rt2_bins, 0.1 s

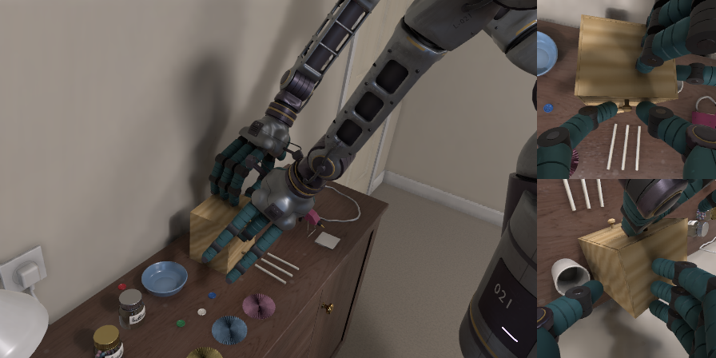R 648 -497 147, 48 35 -81, 65 47 59, 72, tips 0 -51 231, 37 50 234, 0 50 234, -37 50 234. L 625 -381 137, 31 -48 -82, -62 -76 21, 28, tips 0 29 231, 37 -164 206, 0 -26 235, -37 -164 206. Camera 822 487 799, -22 -83 -51, -98 19 10

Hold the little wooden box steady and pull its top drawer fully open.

0 128 128 128 128 128 128 168 128 128 128 128 128 128 128 127 129 128 128 128 128 128 128 128 128 128 231 128 127 128 128 128 128 128 129 128 128 128 128
